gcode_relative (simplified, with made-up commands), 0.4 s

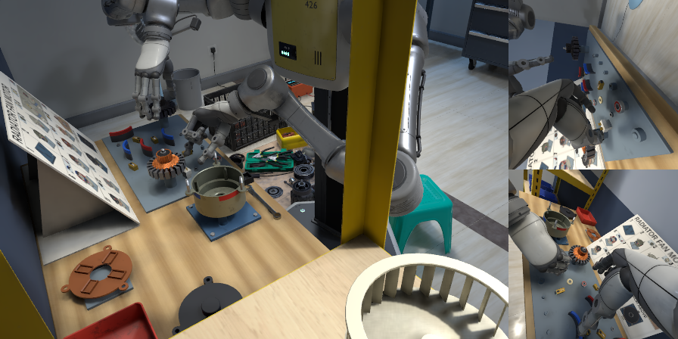R 478 -142 138, 0 0 -100, 87 50 0, 104, tips 9 -10 133, 25 112 135, 7 113 135, -11 113 131. L 496 -16 47, 75 0 -67, 0 100 0, 25, tips 14 -22 134, 17 -79 135, 7 -47 80, -10 -44 71. Base. Camera 930 704 553, -53 -63 -56, -72 69 -8

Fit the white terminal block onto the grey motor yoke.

T2 G91 G1 X7.3 Y-0.6 Z-6.2 A0.0 B0.0 C0.0 S25.4
